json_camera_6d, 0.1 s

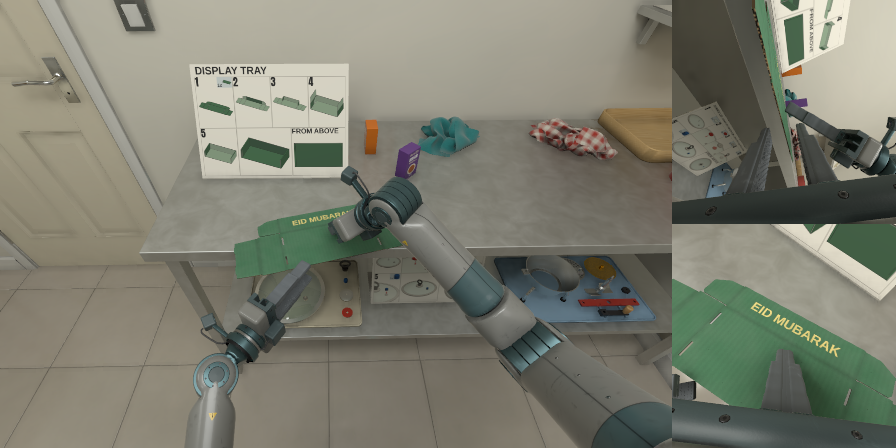R -3 11 786, -40 18 90, 78 -45 43, 0. L -70 109 717, 53 -61 59, 0 -70 -71, 35. Base. Head 0 46. Camera 1451, 0 -70 -72
{"right": {"position": [-0.003, 0.011, 0.786], "rotation": [-0.487, -0.872, -0.042, 0.778, -0.455, 0.434], "gripper": 0.000}, "left": {"position": [-0.070, 0.109, 0.717], "rotation": [-0.850, -0.377, 0.369, 0.000, -0.700, -0.714], "gripper": 0.035}, "base": [0.000, 0.000, 0.000], "head": [-0.001, 0.800]}

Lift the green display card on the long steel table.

{"right": {"position": [-0.003, 0.020, 0.787], "rotation": [-0.495, -0.869, -0.018, 0.776, -0.451, 0.442], "gripper": 0.000}, "left": {"position": [-0.070, 0.109, 0.717], "rotation": [-0.850, -0.376, 0.369, 0.000, -0.700, -0.714], "gripper": 0.035}, "base": [0.000, 0.000, 0.000], "head": [-0.001, 0.799]}
